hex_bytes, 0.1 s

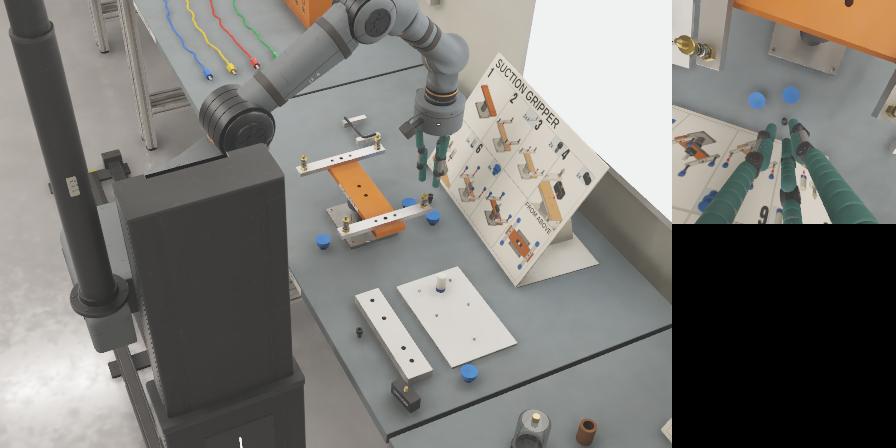R 209 1194 1460, -1 100 -1, -99 -1 11, 24. Base. Camera 1273, 0 67 74, 100 0 0

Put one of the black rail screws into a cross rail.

7FF804851800800800D03800800800
